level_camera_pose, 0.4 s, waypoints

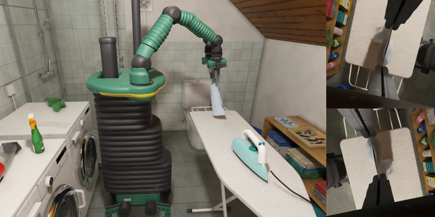R 358 356 1352, 14 98 15, 99 -15 8, 2. L 350 354 1455, 17 98 -13, -98 16 -7, 2. Base. Camera 1524, 0 38 92, 100 0 0
R590589588514598515599485508002 L588588614517598487402516493002 B500500500

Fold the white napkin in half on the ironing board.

R581599587513598515599486508000 L579599613516598488401515493000
